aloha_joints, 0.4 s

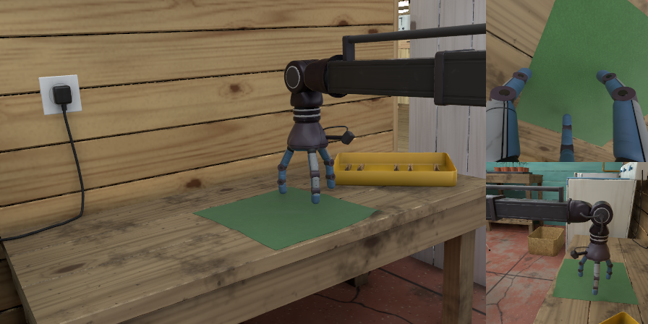R joints -45 228 228 1 -90 -93, 683 633 462, -1 1 -100, -74 67 1, 111, tips 0 -69 150, 53 30 152, -52 30 152. Torso joints 228. Camera -368 528 762, 95 23 -22, 22 -97 -6
[-0.782, 0.228, 0.228, 0.013, -1.575, -1.630, 0.78, 0.000, -0.069, 0.150, 0.053, 0.030, 0.152, -0.052, 0.030, 0.152, 0.228]

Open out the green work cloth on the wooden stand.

[-0.782, 0.228, 0.228, 0.013, -1.575, -1.630, 0.61, 0.000, -0.063, 0.150, 0.038, 0.022, 0.153, -0.038, 0.022, 0.152, 0.228]
